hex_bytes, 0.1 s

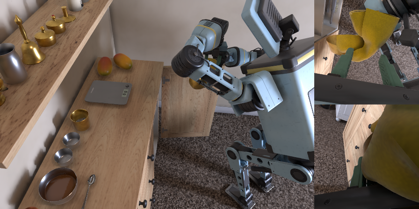R 251 881 1036, -54 35 -77, -72 -66 20, 4. L 277 751 1045, 0 100 0, 100 0 -2, 50. Camera 1687, 0 71 71, 100 0 0

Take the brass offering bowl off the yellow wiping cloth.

800800800800800800FFF8157F77A98008008008B4
